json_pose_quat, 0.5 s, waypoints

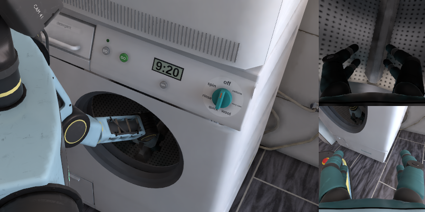R 379 -65 428, 23 83 -51, 95 -30 -5, 112, tips 19 -66 131, 19 66 131, -19 66 131, -19 -66 131. L 417 438 269, 18 47 -86, 83 -54 -13, 54, tips 19 35 131, 19 -35 131, -19 -35 131, -19 34 131. Camera 100 -496 1420, 25 66 -71, 95 -30 6
{"right": {"position": [0.379, -0.065, 0.428], "rotation": [0.312, -0.707, -0.503, -0.386], "gripper": 0.112, "thumb": [0.019, -0.066, 0.131], "index": [0.019, 0.066, 0.131], "middle": [-0.019, 0.066, 0.131], "ring": [-0.019, -0.066, 0.131]}, "left": {"position": [0.417, 0.438, 0.269], "rotation": [0.174, -0.856, -0.446, -0.194], "gripper": 0.054, "thumb": [0.019, 0.035, 0.131], "index": [0.019, -0.035, 0.131], "middle": [-0.019, -0.035, 0.131], "ring": [-0.019, 0.034, 0.131]}}

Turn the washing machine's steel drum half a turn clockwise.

{"left": {"position": [0.362, 0.491, 0.298], "rotation": [0.356, -0.857, -0.357, -0.106], "gripper": 0.053, "index": [0.019, -0.035, 0.132], "middle": [-0.019, -0.035, 0.132], "ring": [-0.019, 0.032, 0.131]}}
